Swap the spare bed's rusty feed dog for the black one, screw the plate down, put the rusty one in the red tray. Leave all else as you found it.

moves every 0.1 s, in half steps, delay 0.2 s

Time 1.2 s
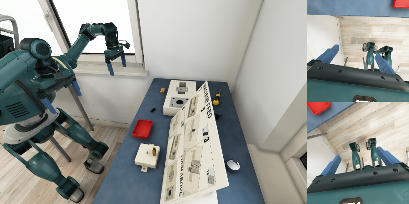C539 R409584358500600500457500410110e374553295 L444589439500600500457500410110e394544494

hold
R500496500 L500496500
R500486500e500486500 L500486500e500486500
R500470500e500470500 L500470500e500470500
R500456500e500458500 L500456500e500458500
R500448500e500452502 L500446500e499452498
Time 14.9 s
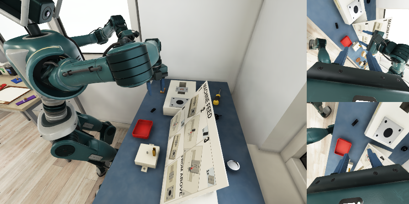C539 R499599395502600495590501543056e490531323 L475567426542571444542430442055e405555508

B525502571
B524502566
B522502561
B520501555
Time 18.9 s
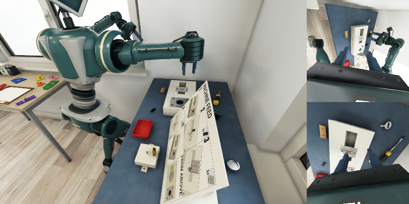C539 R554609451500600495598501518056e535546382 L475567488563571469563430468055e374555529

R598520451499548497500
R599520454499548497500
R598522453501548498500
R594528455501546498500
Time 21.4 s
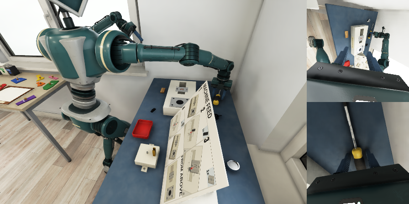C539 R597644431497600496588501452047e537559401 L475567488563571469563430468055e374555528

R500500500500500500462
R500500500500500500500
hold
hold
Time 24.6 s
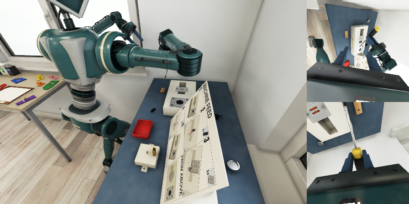C539 R520594470509584553403496523027e530553368 L475567488563571469563430468055e374556528

R410474533517396506500e520476546
R410472531517396506500
R412474528519400507500
R426478523515414505500e519460583
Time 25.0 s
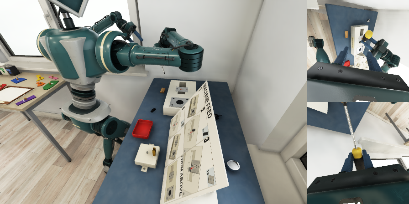C539 R502588477465577553413495451027e532551372 L475567488563571469563430468055e374555528

R443482516512432504500e511450575
R469484509508458502500 L498496499
L496494498
hold
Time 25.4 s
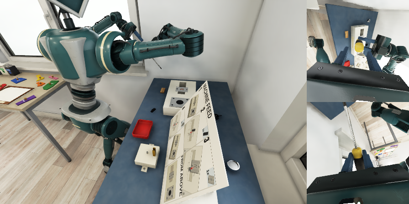C539 R488584481438571533453500412027e536543388 L475567488563571469564430468055e374556528

L498498499
hold
hold
hold
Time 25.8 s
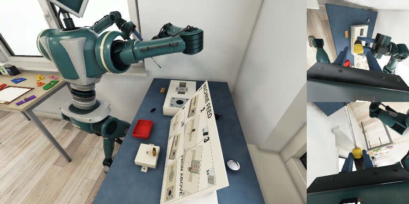C539 R487584481436571531456500410027e536542391 L474567488563571469563430468055e374555529

E502500
E519500
E547500
E576500
E590500
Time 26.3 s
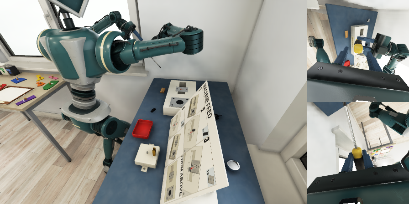C539 R487584481437571531456500410027e536542391 L474567488563571469563430468055e374555529

E581500
E554500
hold
hold
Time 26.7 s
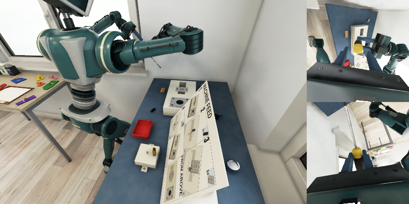C539 R487584481437571531456500410027e536542391 L474567488563571469563430468055e374555529

hold
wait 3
B500500499
B500500494
B500500486
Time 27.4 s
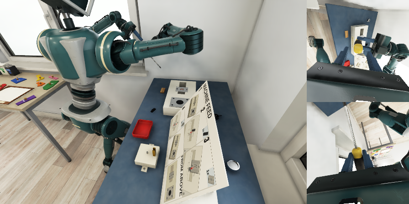C539 R487584481437571531456500410027e536542391 L474567488563571469563430468055e374555529

B500500476
B500499465
B500499455
L501500499 B500499447
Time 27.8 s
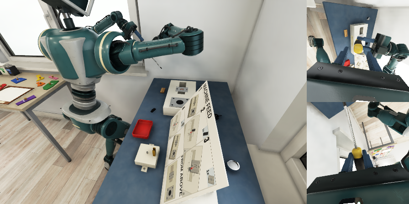C539 R490584478438571533452500412027e535542386 L477567485562571467562430466055e378555530

B500499440
B500499433
B500499427
B500499422
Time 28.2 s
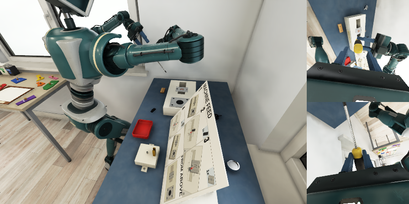C539 R498584465443571542440500420027e530542367 L486567474557571458557430457055e395555532

B500498419
B499498416
B499498415
B500499416
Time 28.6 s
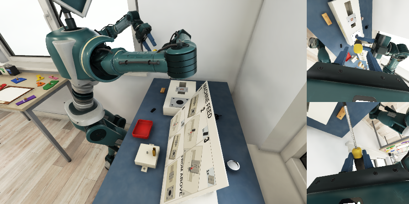C539 R507584443454571554424500435027e517542340 L497567454546571447546430446055e421555531

B500499417
B500499420
B500498423
B500499428
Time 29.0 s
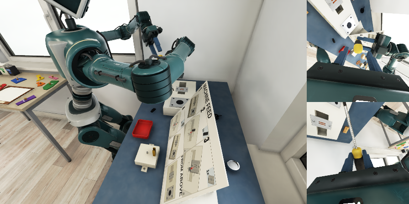C539 R511584416468571563410500455027e495542314 L504567429532571437531430436055e449555522

B500499435
B500499442
B500499450
B500499458
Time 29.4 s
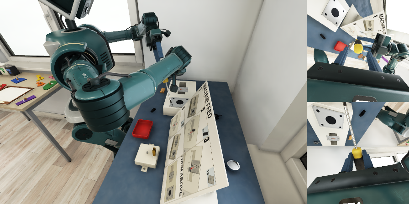C539 R509584393482571569403500475027e472542297 L505567408518571432517430431055e471555510

B500499468
B500500478
B500500488
hold
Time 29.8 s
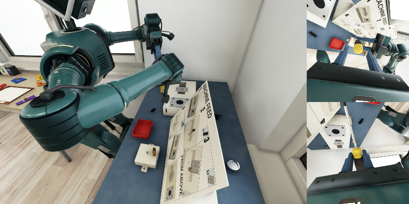C539 R506584380491571570401500487027e457542289 L504567395509571430508430429055e482555501

hold
hold
L502516484500500500497
L504532465500500500494
